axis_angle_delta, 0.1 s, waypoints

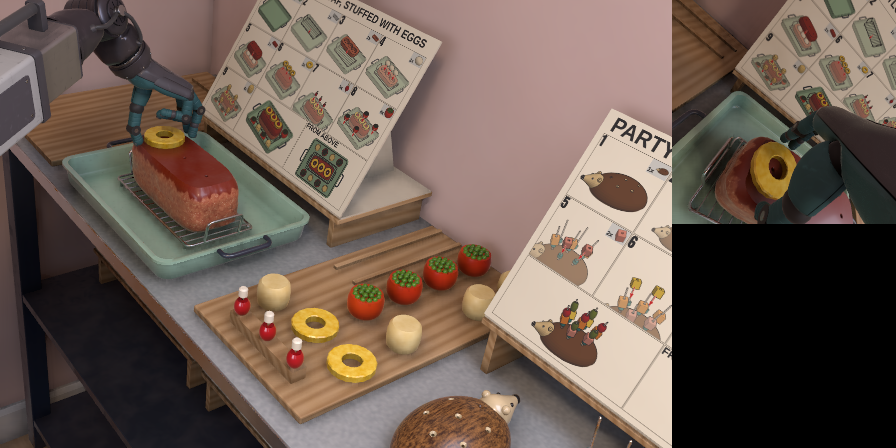R 580 363 110, 0 -5 -100, 100 4 0, 75, tips 15 2 122, 23 92 122, 7 92 123, -8 30 74, -18 31 67. Base. Camera 82 -802 731, 51 69 -52, 84 -53 12

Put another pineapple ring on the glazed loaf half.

position: -0.1 0.0 0.1; gripper: 7.5; thumb: 0.0 0.0 0.0; index: 0.0 0.0 0.0; middle: 0.0 0.0 0.0; ring: 0.0 0.1 0.3; little: 0.0 0.0 0.1
base: 0.0 0.0 0.0
